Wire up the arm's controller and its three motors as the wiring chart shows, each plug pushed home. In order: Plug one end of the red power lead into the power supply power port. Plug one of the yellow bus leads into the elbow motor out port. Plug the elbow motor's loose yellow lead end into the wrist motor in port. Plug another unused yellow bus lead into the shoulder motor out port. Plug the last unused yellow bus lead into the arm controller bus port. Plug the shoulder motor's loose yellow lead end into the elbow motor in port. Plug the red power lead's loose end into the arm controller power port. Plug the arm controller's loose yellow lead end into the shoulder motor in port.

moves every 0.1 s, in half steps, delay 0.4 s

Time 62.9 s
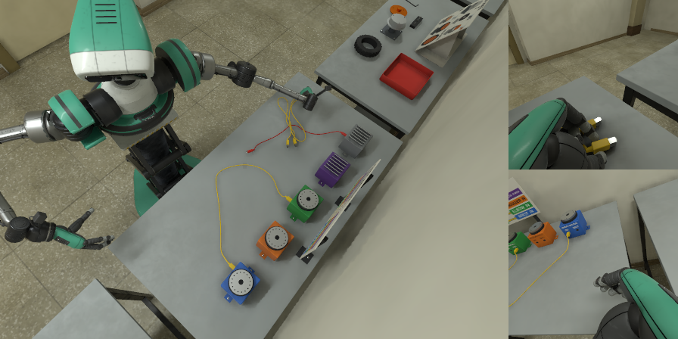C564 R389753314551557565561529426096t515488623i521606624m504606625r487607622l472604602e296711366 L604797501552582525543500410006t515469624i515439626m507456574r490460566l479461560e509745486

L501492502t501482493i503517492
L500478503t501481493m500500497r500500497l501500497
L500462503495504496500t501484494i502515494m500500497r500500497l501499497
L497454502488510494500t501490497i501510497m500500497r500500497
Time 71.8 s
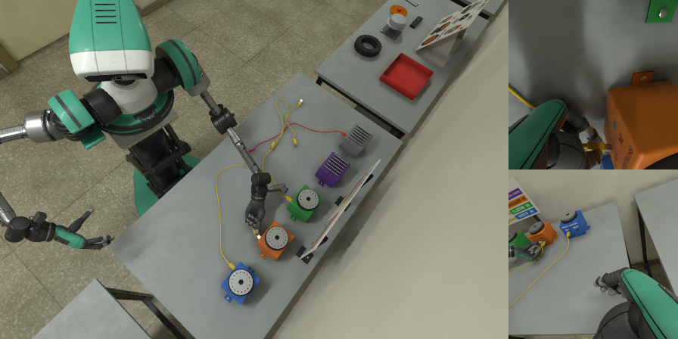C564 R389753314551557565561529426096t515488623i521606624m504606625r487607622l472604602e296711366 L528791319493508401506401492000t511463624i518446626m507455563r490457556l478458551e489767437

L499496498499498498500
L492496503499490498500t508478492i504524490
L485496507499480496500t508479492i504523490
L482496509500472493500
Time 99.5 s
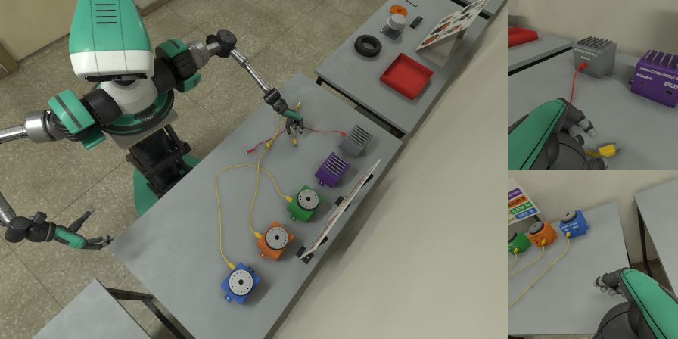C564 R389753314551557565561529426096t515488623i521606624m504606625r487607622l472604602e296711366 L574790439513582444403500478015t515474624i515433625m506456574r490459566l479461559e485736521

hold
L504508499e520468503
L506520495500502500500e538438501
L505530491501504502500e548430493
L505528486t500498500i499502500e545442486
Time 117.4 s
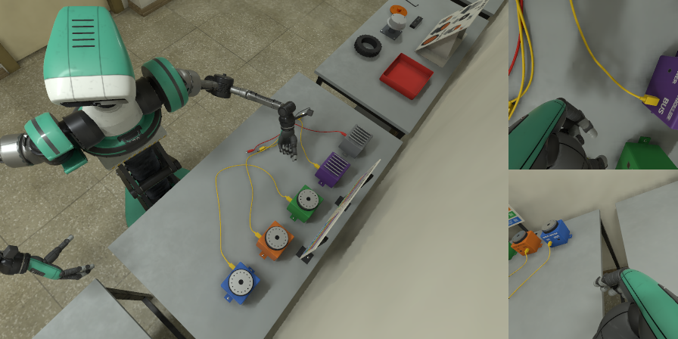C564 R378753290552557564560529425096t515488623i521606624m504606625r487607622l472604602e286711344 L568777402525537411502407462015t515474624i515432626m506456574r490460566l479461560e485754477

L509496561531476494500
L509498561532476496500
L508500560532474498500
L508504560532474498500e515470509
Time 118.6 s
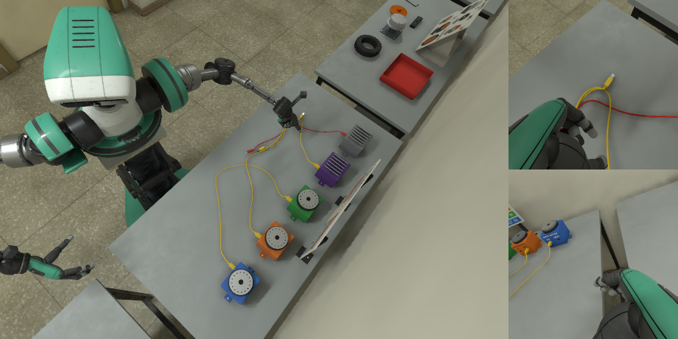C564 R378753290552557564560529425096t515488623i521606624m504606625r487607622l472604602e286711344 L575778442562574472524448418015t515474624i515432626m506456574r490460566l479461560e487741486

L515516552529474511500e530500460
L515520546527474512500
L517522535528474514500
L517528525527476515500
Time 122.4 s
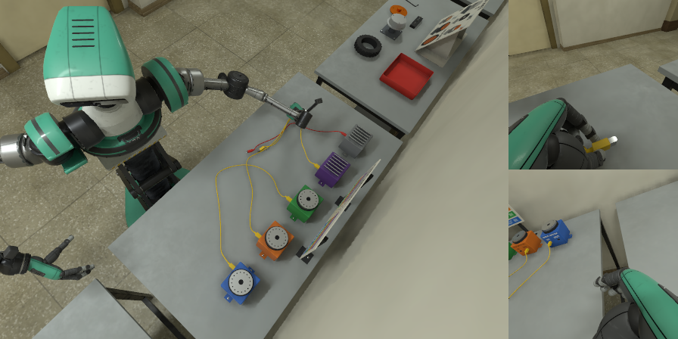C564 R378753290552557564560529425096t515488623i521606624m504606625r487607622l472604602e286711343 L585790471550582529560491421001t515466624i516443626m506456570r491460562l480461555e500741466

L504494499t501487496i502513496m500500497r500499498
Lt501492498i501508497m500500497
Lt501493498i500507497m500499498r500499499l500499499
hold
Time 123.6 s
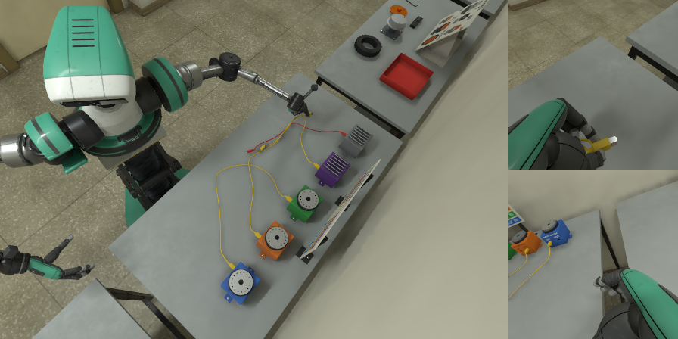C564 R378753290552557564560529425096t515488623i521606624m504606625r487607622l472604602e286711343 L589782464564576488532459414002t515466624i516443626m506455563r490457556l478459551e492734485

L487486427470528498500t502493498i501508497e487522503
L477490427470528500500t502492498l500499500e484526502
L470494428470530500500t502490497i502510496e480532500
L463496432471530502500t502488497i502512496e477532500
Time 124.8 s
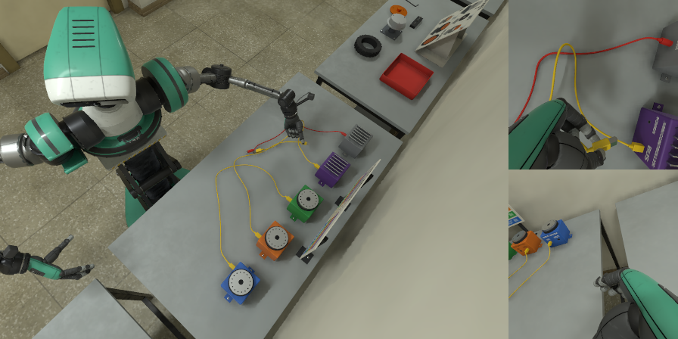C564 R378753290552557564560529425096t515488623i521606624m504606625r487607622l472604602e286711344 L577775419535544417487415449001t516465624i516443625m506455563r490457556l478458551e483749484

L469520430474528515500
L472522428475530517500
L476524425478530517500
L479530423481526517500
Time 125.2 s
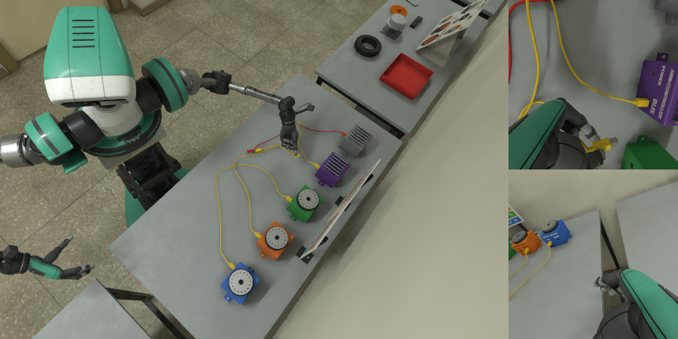C564 R378753290552557564560529425096t515488623i521606624m504606625r487607622l472604602e286711344 L569777404514529405486406469001t516464624i517443626m506455563r490457556l478458551e483754480

L487534424484522515500t503488496i502515494
L502536428490514510500t503489497i502513495
L517536437t503488496i502515494
L525534453t502485495i502516494
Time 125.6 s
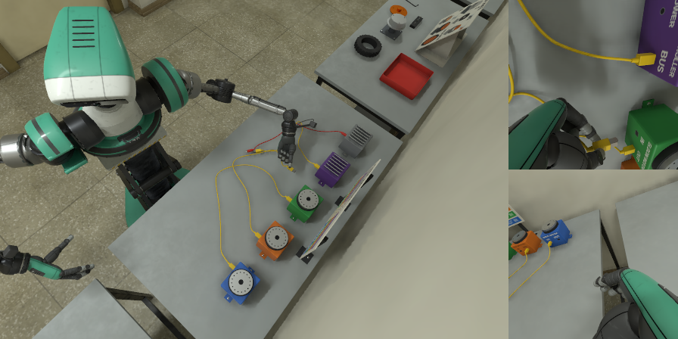C564 R378753290552557564560529425096t515488623i521606624m504606625r487607622l472604602e286711344 L563781391494515401492401486001t516464624i517443626m506455563r490457556l478458551e486757471

L526526472t502484494i502516493
L517514487
hold
Lt502489497i502511496
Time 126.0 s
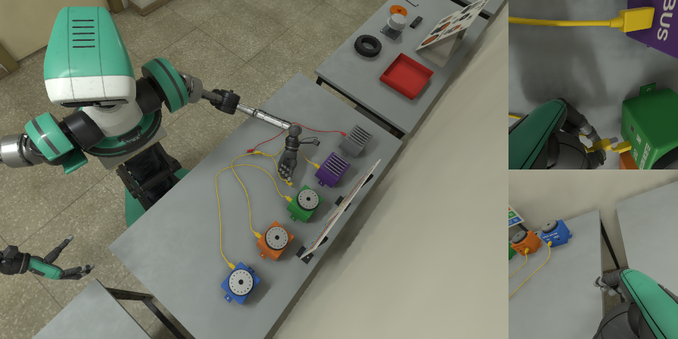C564 R378753290552557564560529425096t515488623i521606624m504606625r487607622l472604602e286711344 L563789375483506402499400494001t516465624i517444625m506455563r490457556l478458551e492759458

Lt502494498i501507498
hold
L502498499500496500500t501492498i501509497
L503494498497490500500t501491498
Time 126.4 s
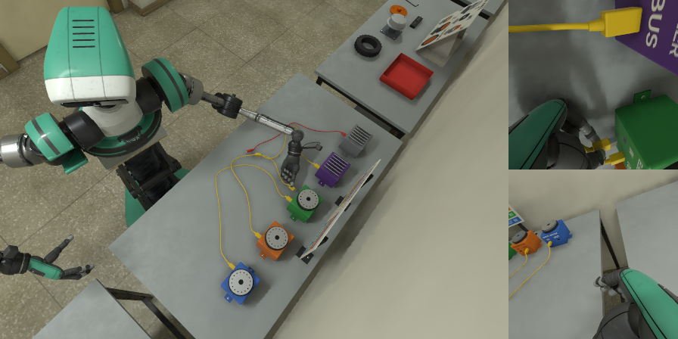C564 R378753290552557564560529425096t515488623i521606624m504606625r487607622l472604602e286711344 L566791373483506402499400494001t516465624i516444625m506455563r490457556l478458551e494758451

L504492495497490500500
L505494494
L508498491500498500500
L513500490t501491497
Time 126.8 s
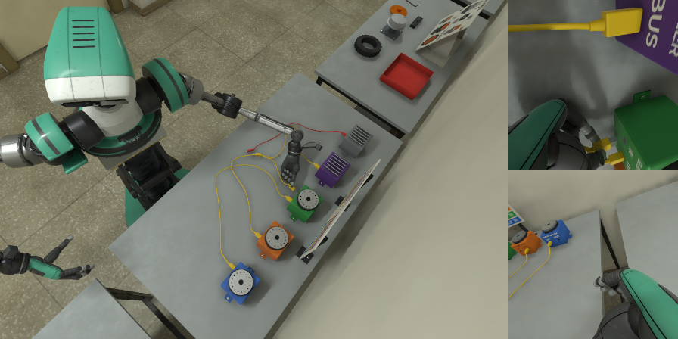C564 R378753290552557564560529425096t515488623i521606624m504606625r487607622l472604602e286711344 L566791373484507402498400494002t517466624i516443625m506455563r490457556l478458551e494758452

L516500488
L517496487
L513496487
L508498491t502489497i502512496
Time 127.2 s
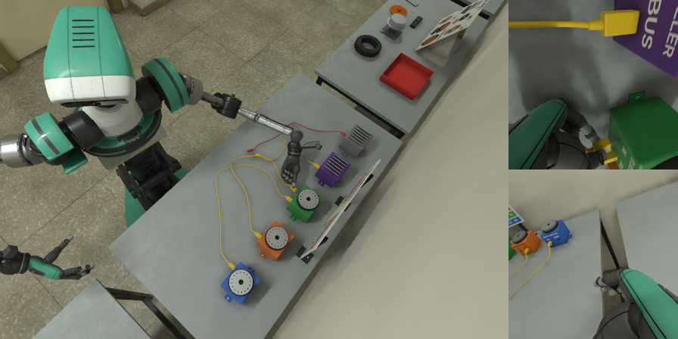C564 R378753290552557564560529425096t515488623i521606624m504606625r487607622l472604602e286711344 L568790371489505401499400495002t517466624i516443625m506455563r490457556l478458551e494759452

Lt503488496i502515494
Lt504486495i503517493
Lt504485494i503519492
Lt505479491i505524489
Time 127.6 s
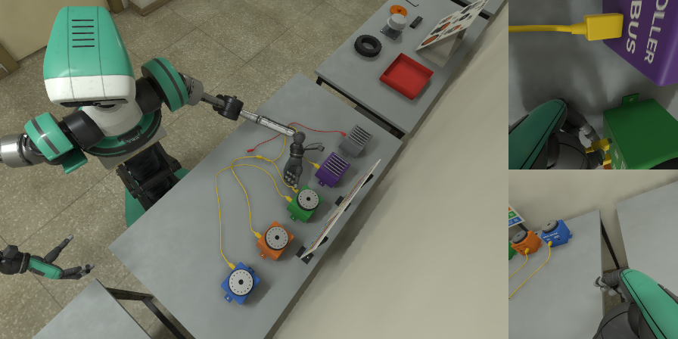C564 R378753291552557564560529425096t515488623i521606624m504606625r487607622l472604602e286711344 L570790370488506401499400494001t515464624i516442626m506455563r490457556l478458551e496757448

L504496492t505477491i505526488
L503494490501500502500t505477491
L504494489
L507494487500498503500
L509494485i505527487
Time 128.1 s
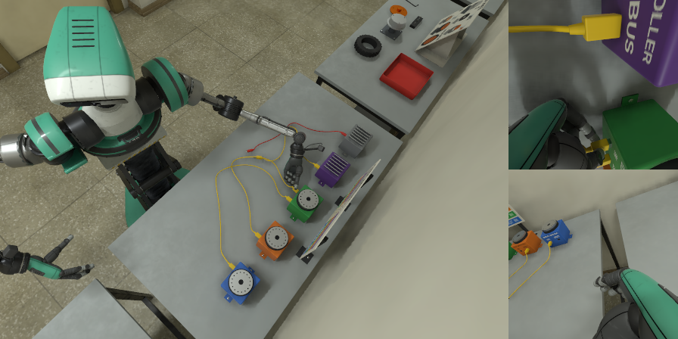C564 R378753291552557564560529425096t515488623i521606624m504606625r487607622l472604602e286711344 L570790369488506401499400494000t515464623i516443625m506455563r490457556l478458551e496757448

L511494484
L511494484499500498500
L509494485
L507492487
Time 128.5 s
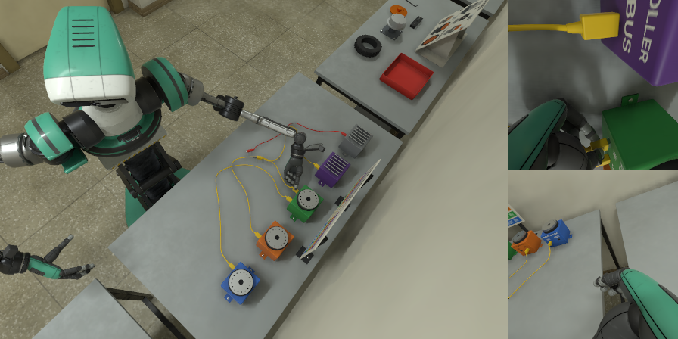C564 R378753291552557564560529425096t515488623i521606624m504606625r487607622l472604602e286711344 L570790369488507401500400493000t515463623i516443625m506455563r490457556l478458551e497757447

Lt507478491
hold
hold
L501492494t505484494i503519492
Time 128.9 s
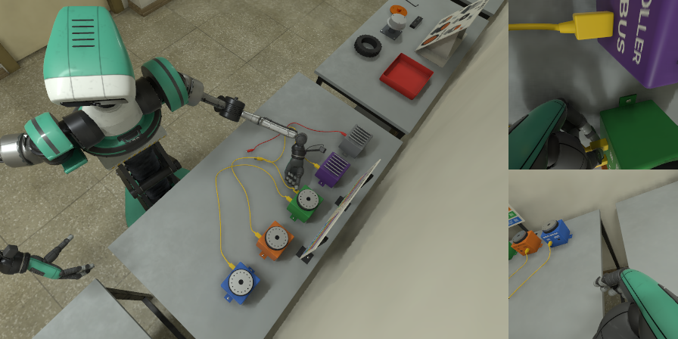C564 R378753291552557564560529425096t515488623i521606624m504606625r487607622l472604602e286711344 L571790368488507401501400493000t514463623i516442626m506455563r490457556l478458551e497756445

L496492498t502495499i501506499
L495494496t499501500i500499500
L497494500t499502500
L505494519t499502500i500499499
L510490543t500503500i500499499
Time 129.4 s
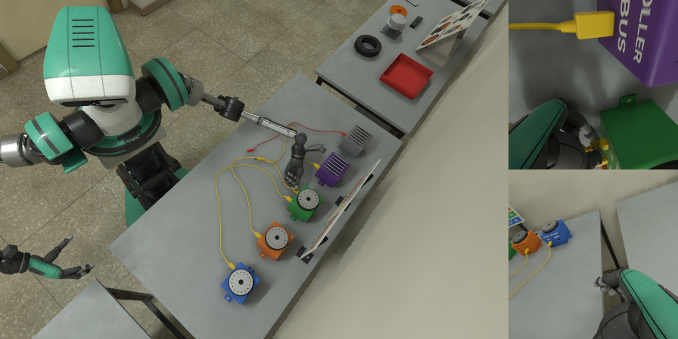C564 R378753291552557564560529425096t515488623i521606624m504606625r487607622l472604602e286711344 L571790368488507401501400493000t515463623i516442626m506455563r490457556l478458551e497756446

L510478565t500507500i500495499m500500502r500501502l500501501
L503464576t501507501i500494500m500502504l501502503
L492454569t501506501i500495500m500502507r500502506l501502506
L486452554m500501504r500501504l500500504e490488556
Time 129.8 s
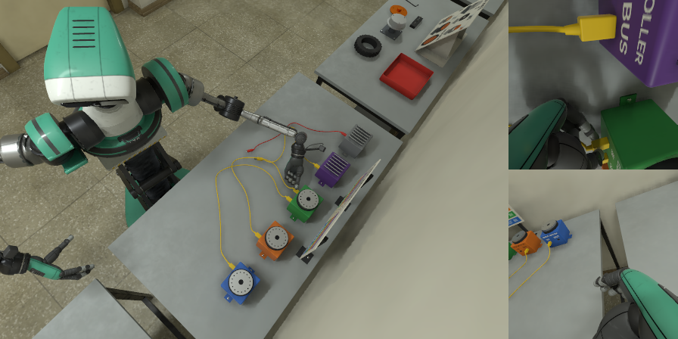C564 R378753290552557564560529425096t515488623i521606624m504606625r487607622l472604602e286711344 L571789370488506401500400494004t514465623i515438626m506455563r490457556l478458551e497756447

L489466529i499500500m500500502l500501503
Lm500500502r500500502l500500502
L497500500
Li500501500m500500502r500500502l500500502
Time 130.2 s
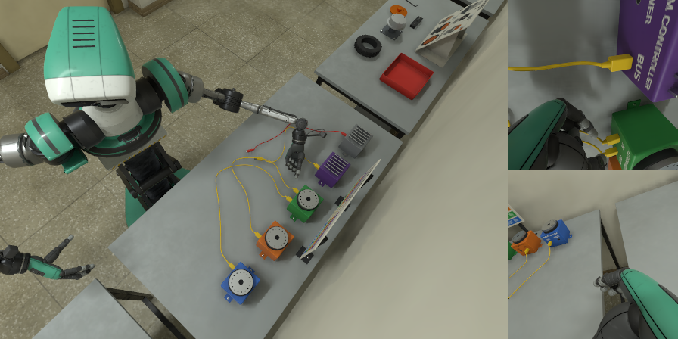C564 R378753290552557564560529425096t515488623i521606624m504606625r487607622l472604602e286711344 L571782384489506401500400494012t515472624i516433625m506457568r490459560l479460555e495755457

L500500500m500500502r500500502
Lm500500502 B500502501
Lm500500502r500500502 B499511503
Lm500500502l501500501 B498523506
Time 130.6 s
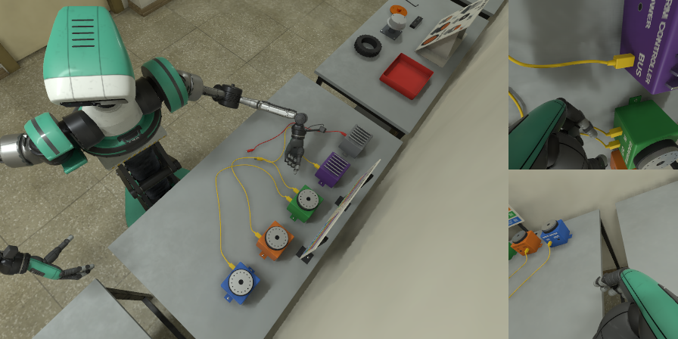C564 R378753290552557564560529425096t515488623i521606624m504606625r487607622l472604602e286711344 L570779386489506401500400494013t515473624i515432626m506457570r490459563l478460558e495754461

Lr500501501 B497535510
B497544513
B496550514
B496551514
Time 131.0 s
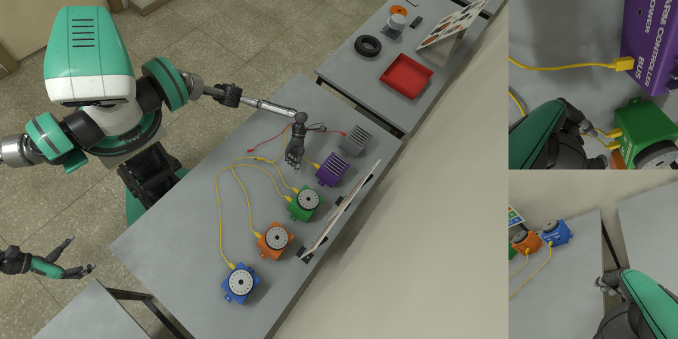C564 R379754291552556564560530426096t515488623i521606624m504606625r487607622l472604602e287711344 L571778389489507401500400493013t515473624i515433626m507457573r490459565l478460559e495754463

B496548514
B496542513
B497533510
B498522506
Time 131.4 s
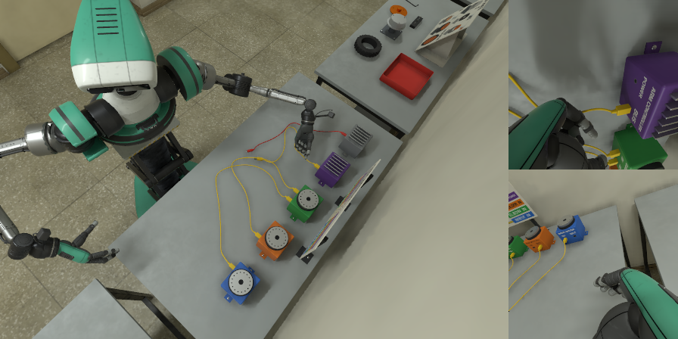C564 R397753305549557566563529428096t515488623i521606624m504606625r487607622l472604602e301711353 L586779409493506400501400494013t515473624i515433626m507457574r491460566l479461560e505754478

hold
hold
hold
hold
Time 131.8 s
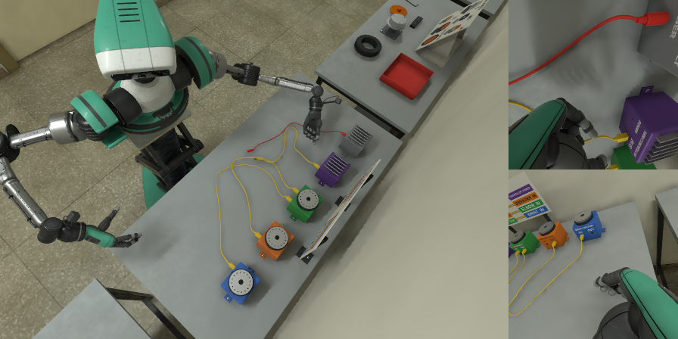C564 R411753316547557567565529430096t515488623i521606624m504606625r487607622l472604602e314711362 L596779426496506400501400494013t515473624i515433626m507457574r491460566l479461560e515754494

hold
hold
Lt500502500i500498500
Lt500511502i499487502
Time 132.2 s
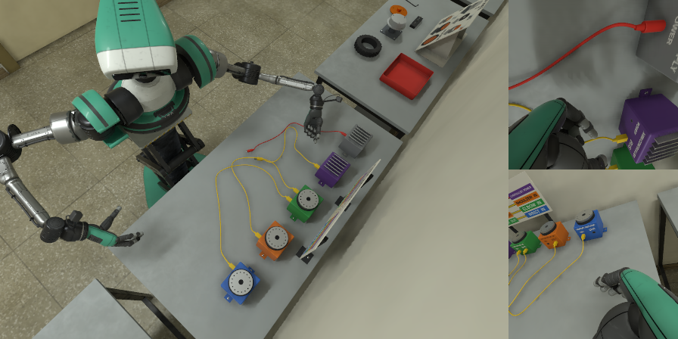C564 R412754317547556568565529430096t515488623i521606624m504606625r487607622l472604602e316711364 L597779427496506400500400494013t515473624i515433626m507457574r491460566l479461560e516754497

Lt500524502i499474501
Lt500532499i500471499
Lt500529497i501475496
Li501485497
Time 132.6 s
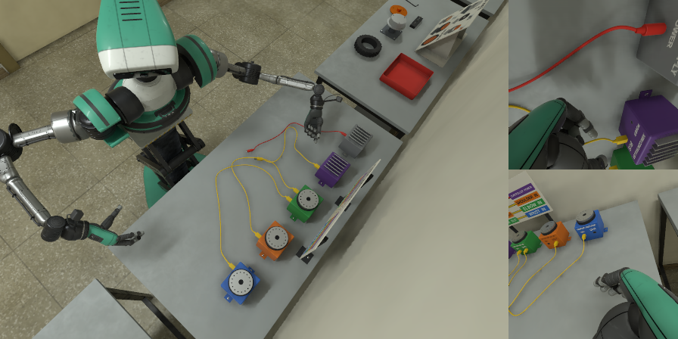C564 R413753318547557568565529430096t515488623i521606624m504606625r487607622l472604602e316711364 L597779428496506400501400494015t515474624i515432626m507457574r491460566l479461560e516754497

hold
hold
hold
L500498500502502499500t500497501i500503501
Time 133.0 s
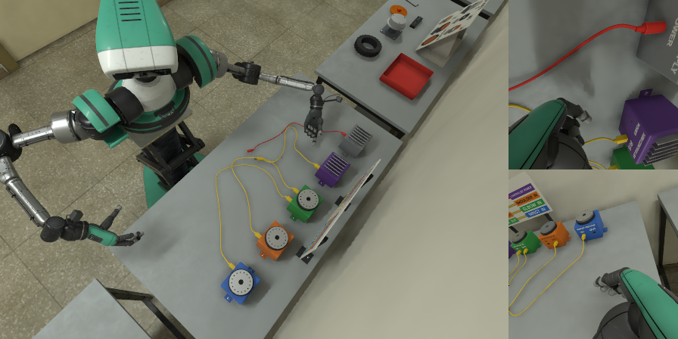C564 R412753317547557568565529430096t515488623i521606624m504606625r487607622l472604602e316711364 L597779428496506400501400494065t515508624i515399625m507457574r491460566l479461560e516754496

L493496500506512495500t500490502i500512502
L484494499513524490500t501485501i500517499
L478494497516532485500i500514496
L473494498518534484500t500491495i500511489
L469492496515534483500t500492490i501511484
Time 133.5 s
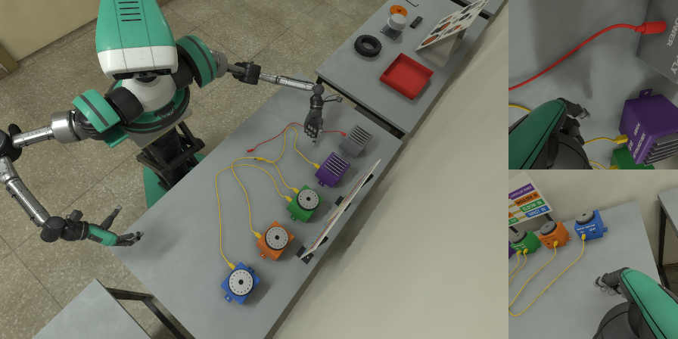C564 R412753317547557568565529430096t515488623i521606624m504606625r487607622l472604602e316711364 L597779428496506400500400494071t515512623i515395624m507457574r491460566l479461560e516754496

L466490496514532482500t500489483i501511487
L464490495514532482500t501490486i501510493
L459490496514534482500t501489491i501510499
L459492496511534481500t501489497i501505500
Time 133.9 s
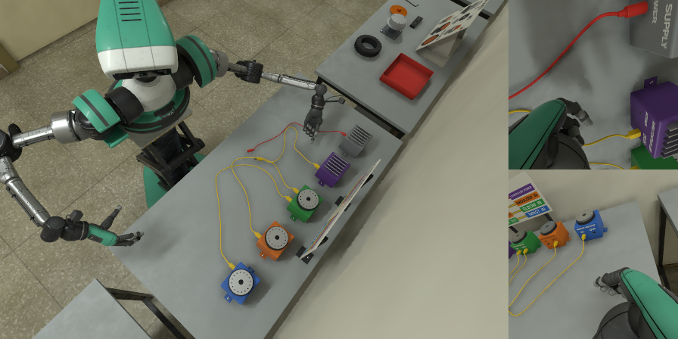C564 R412753317547557568565529430096t515488623i521606624m504606625r487607622l472604602e316711364 L592778427478517404489402485045t515496624i515414620m507457574r491460566l479461560e518750496

L459490496510534480500t501489499i501505500
L461490495507532480500t499500499i500502499
L459490496507532480500t500498499i501506498m500499498r500499498l500500498
L459492496507532480500t500502500i500502500m500499501r499500500l500501500
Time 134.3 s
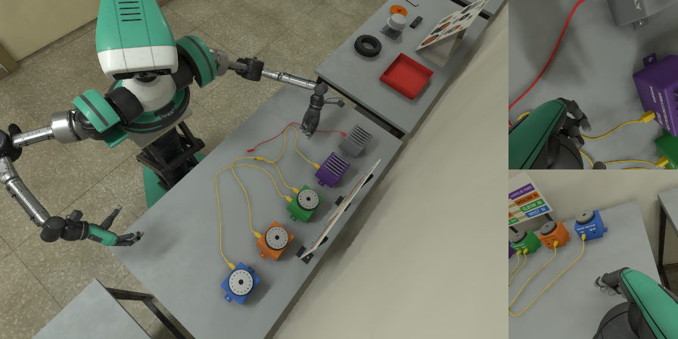C564 R412753317547557568565529430096t515488623i521606624m504606625r487607622l472604602e316711364 L585777427462529412475405480028t516484608i516427608m507457574r491460566l479461560e519748498

L458494494506534478500t501498501
L458496494504534479500t500499500i500500501r500500501l500500501
L458498494503534478500t501493498i501506498m500500498r500499499l500499499
L458498494501532479500t500498500i500499500m499500500r500499500l500499500
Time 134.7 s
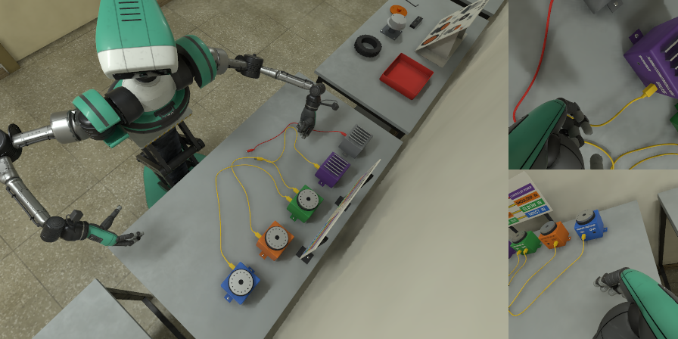C564 R412753317547557568565529430096t515488623i521606624m504606625r487607622l472604602e316711364 L575776427447542427455412482016t516476606i517433607m507457573r491460566l479460559e518747502

L458500494500532477500
L458502494499534478500m500500501r500500501l500501501
L458504494499534478500
L456506496497532480500
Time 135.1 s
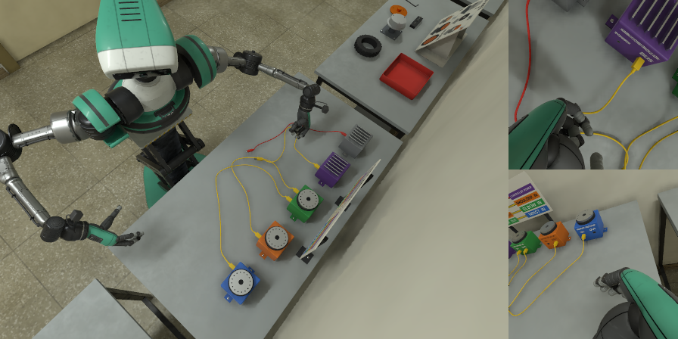C564 R412753317547557568565529430096t515488623i521606624m504606625r487607622l472604602e316711364 L567776426439554442439421491013t517473606i518436607m507456574r490460566l479461559e516746506

L456508496496532478500
L456510496494532479500
L458510497491534479500
L458510497491534479500
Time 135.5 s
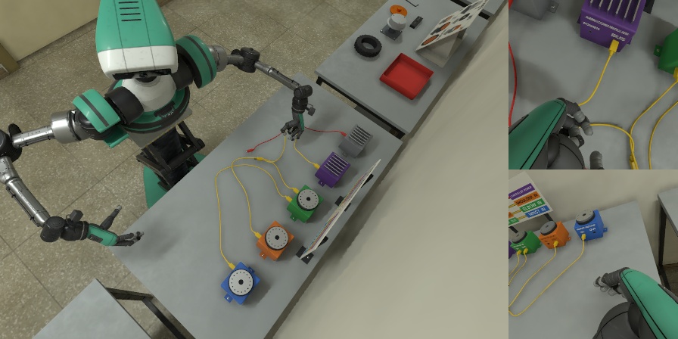C564 R412753317547557568565529430096t515488623i521606624m504606625r487607622l472604602e316711364 L559776425436562455428430505013t517473607i518434607m506456574r490459566l478461560e513746510

L456510496490532480500
L458512494491532482500
L459512496489532483500
L459514496487534483500
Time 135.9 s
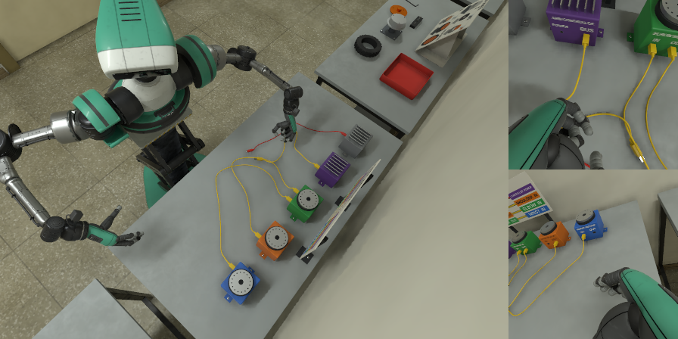C564 R412753317547557568565529430096t515488623i521606624m504606625r487607622l472604602e316711364 L549779425438572468422444527013t517473607i518434607m506456574r490460566l478461560e509748514

L458514497487534483500
L459516496485532484500
L462516496485532484500
L466518496483532485500
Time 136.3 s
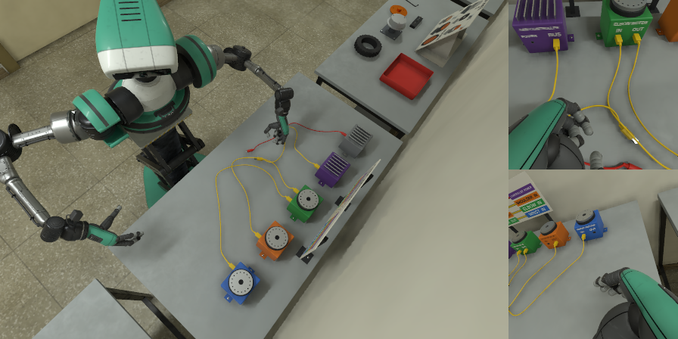C564 R412753317547557568565529430096t515488623i521606624m504606625r487607622l472604602e316711364 L542781424442578476423456546013t517473607i518434607m506456574r490460566l478461560e503751517

L469520496483534485500
L475522497483532488500
L478520497481532489500
L482520496480532490500
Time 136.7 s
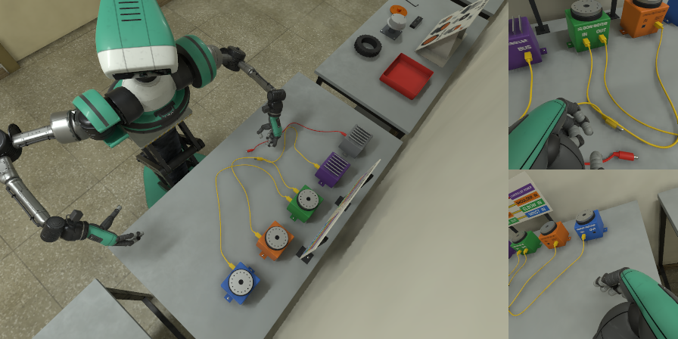C564 R412753317547557568565529430096t515488623i521606624m504606625r487607622l472604602e316711364 L533785424447583482433472569013t517473607i518434607m506456574r490460566l478461560e496755519

L484522495480532490500
L484526495484526492500
L485528497491516495500
L489518499496508498500
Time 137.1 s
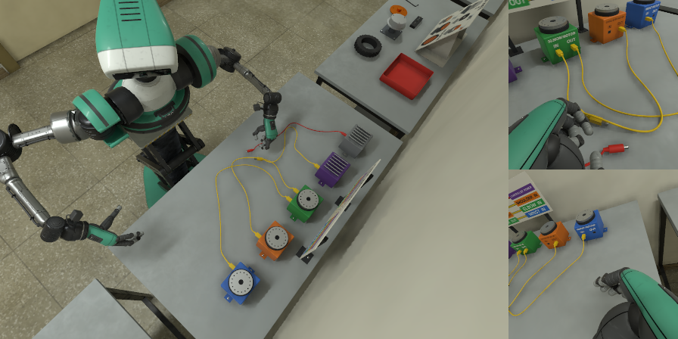C564 R412753317547557568565529430096t515488623i521606624m504606625r487607622l472604602e316711364 L528788423451586484446485583013t517473607i518433607m506456574r490460566l478461560e490757520

hold
L500500500
hold
hold
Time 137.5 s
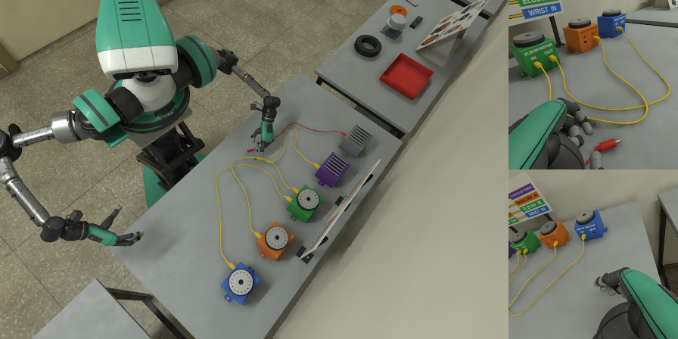C564 R412753317547557568565529430096t515488623i521606624m504606625r487607622l472604602e316711364 L524794422453587483464500593013t517473607i518434607m506456574r490460566l478461560e488760519

L496508495
L494518492500498500500
L490526490
L490528490t500497500i500502500
L491526492t500495500i500505500
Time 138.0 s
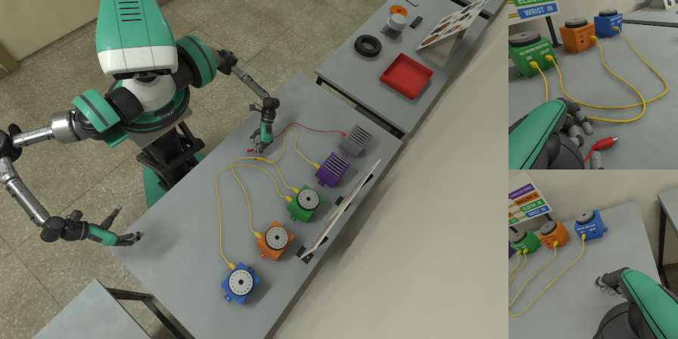C564 R412753317547557568565529430096t515488623i521606624m504606625r487607622l472604602e316711364 L524795422453587483466500594013t517473607i518434607m506456574r490460566l478461560e487760519

L492520493
L495512496i501505500
Li500505500
L500506500t500499500i500505500
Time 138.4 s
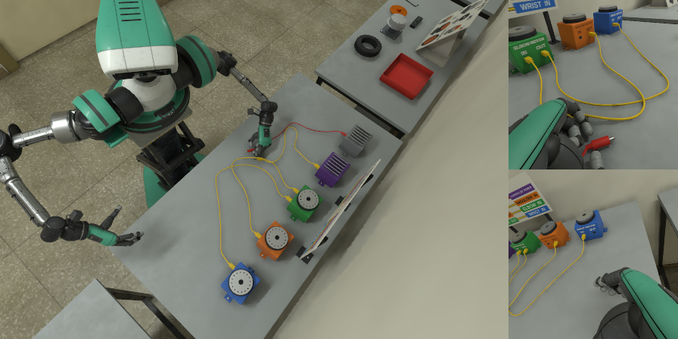C564 R412753317547557568565529430096t515488623i521606624m504606625r487607622l472604602e316711364 L522799420453587482465500594012t517472607i518434608m506456574r490460566l478461560e486762518

L500506500t500498500i500505500
Lt500497500i501505500
L498504501t500499499i500501499l501500499
L498494501t500496498i501503498m500500498r500500498l501499498
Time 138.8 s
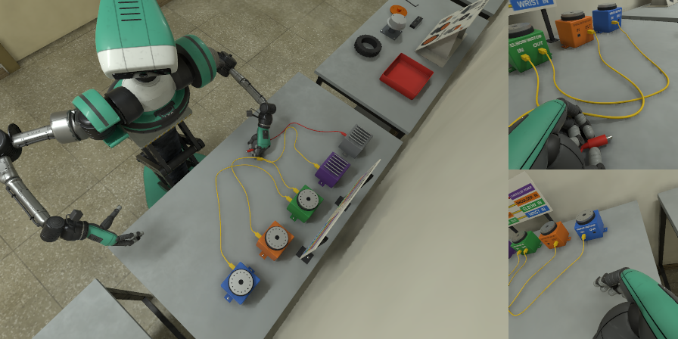C564 R412753318547557568565529430096t515488623i521606624m504606625r487607622l472604602e316711364 L521802419453587482465500594004t517468606i518441608m506456574r490460566l478461560e486762517

L498480501501498502500t500493497i501506496m500500497r500500497l501500497
L501462502504492502500t500494498i501506497m500500497l501500497
L504448502507486502500t500496499i500505499m500500497r500500497l501500497
L514440502508478504500t500497499i500503499m500500497r500500497
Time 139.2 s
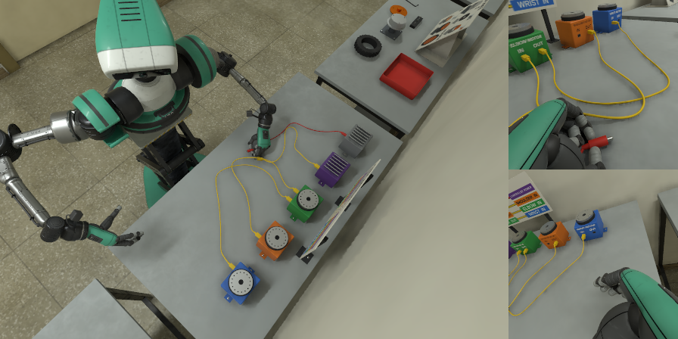C564 R412753317547557568565529430096t515488623i521606624m504606625r487607622l472604602e316711364 L521802419453587482465500594003t518467606i519443608m506456574r490460566l478461560e486762517

L523438500510474507500t501496498i501504498m500500497l500500498
L527442499512472509500t501495498i501505497m500500497r500500497l500500498
L526452498512474509500t501494497i501506496m500500497l500500498
L517472499508482504500i501507497m500500497r500499497l500499498
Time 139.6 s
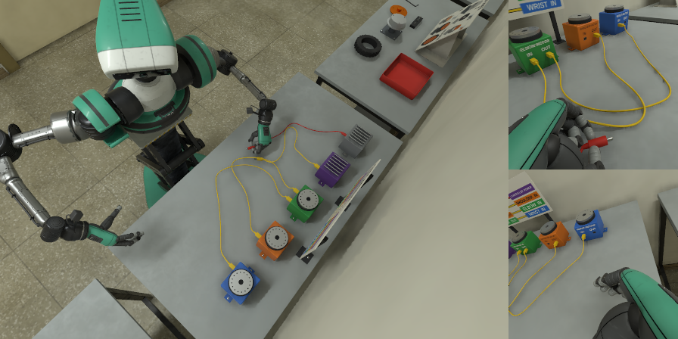C564 R412753317547557568565529430096t515488623i521606624m504606625r487607622l472604602e316711364 L522794420453587482458497591002t517466606i518443608m507456570r490460562l479461556e487761518

Li501506497m500500497l500499498
Lt500497499i500503499m500500497r500499498
Lm500499498r500499499l500499499
Li501503498m500499500
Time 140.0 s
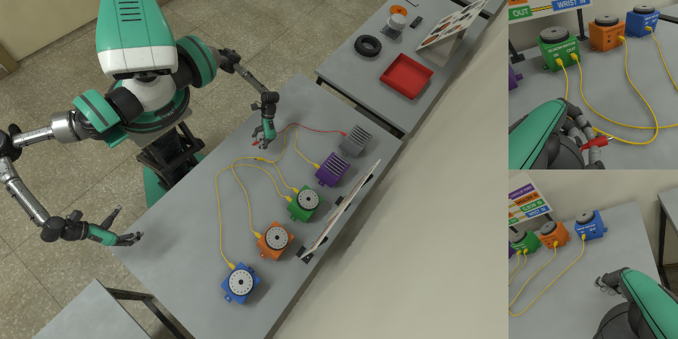C564 R412753317547557568565529430096t515488623i521606624m504606625r487607622l472604602e316711364 L527783419452586479443488581001t518466606i519443607m507456566r490460559l479461554e491758519

L507498500502492503500i501504498r499499500
L521494501508478507500
L534490502511468511500
L541490501513464513500
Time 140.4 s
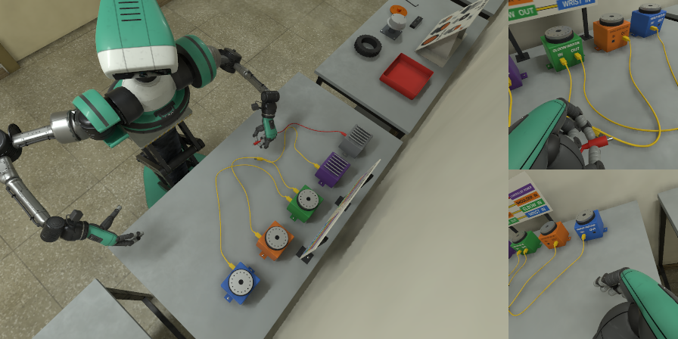C564 R412753317547557568565529430096t515488623i521606624m504606625r487607622l472604602e316711364 L527783419453586479441487580002t517466606i518443608m507455563r490459557l478459552e492758519

L548490501513462513500
L554488501510462513500
L557486502510462513500
L557488502509464515500
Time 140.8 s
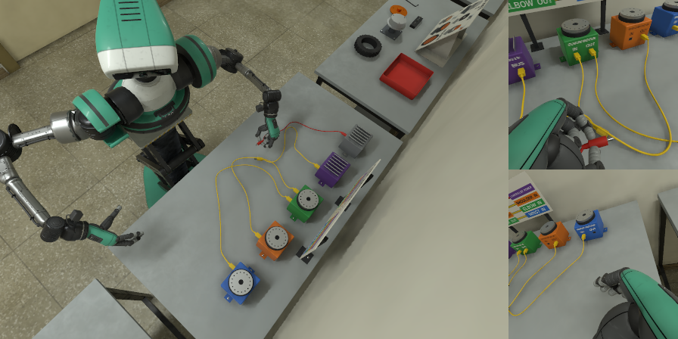C564 R412753317547557568565529430096t515488623i521606624m504606625r487607622l472604602e316711364 L532782419452584476431479569002t517466606i519443608m507455564r490458557l478459552e494757518

L557488502509464515500
L557490502507464515500
L557492502505462516500
L557496502505462516500e529484482
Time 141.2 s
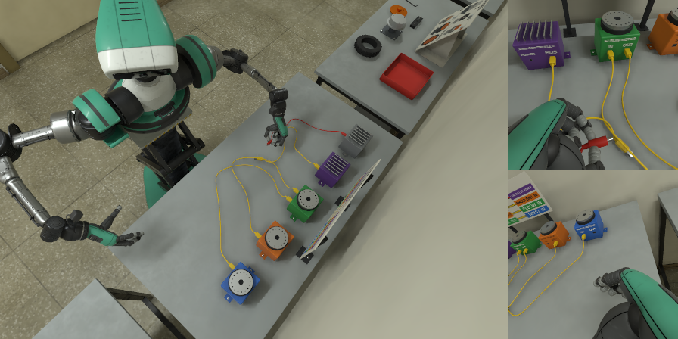C564 R412753317547557568565529430096t515488623i521606624m504606625r487607622l472604602e316711364 L543779419451582470418468547002t517466606i519443608m507455564r490458557l478459552e500755515

L557498502505462516500
L557500502502462516500
L557506502501464517500t501497498
L557510502501464517500
